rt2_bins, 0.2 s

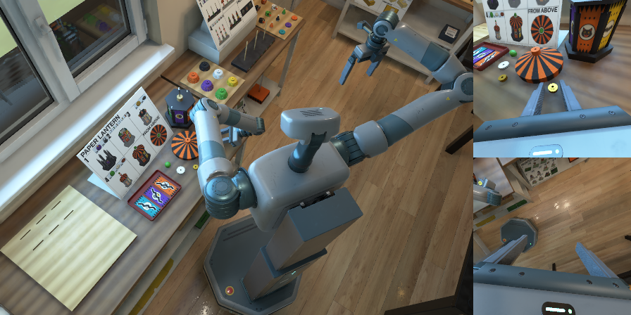R 360 -484 475, 0 0 -100, 0 -100 0, 128. L 555 62 17, 35 75 -56, 91 -43 0, 40. Base. Camera -291 456 1490, 42 -28 -87, -41 -91 9

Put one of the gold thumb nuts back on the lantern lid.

0 128 128 128 128 128 128 0 128 128 128 128 128 128 175 128 128 128
